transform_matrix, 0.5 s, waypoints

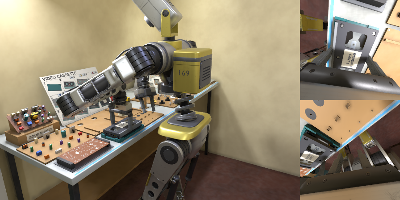R 211 -84 887, -36 21 -91, -51 -86 0, 46. L 274 76 845, 0 0 -100, 100 -1 0, 101. Base. Camera -421 881 1304, 52 -80 -30, -84 -54 -2
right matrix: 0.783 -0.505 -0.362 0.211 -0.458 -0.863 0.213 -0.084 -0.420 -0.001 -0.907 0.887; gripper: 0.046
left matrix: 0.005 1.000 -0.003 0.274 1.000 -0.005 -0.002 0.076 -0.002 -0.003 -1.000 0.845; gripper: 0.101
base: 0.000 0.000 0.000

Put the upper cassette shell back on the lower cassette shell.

right matrix: 0.784 -0.504 -0.362 0.211 -0.457 -0.864 0.212 -0.084 -0.420 -0.001 -0.908 0.887
left matrix: 0.005 1.000 -0.003 0.274 1.000 -0.005 -0.003 0.075 -0.003 -0.003 -1.000 0.840; gripper: 0.095
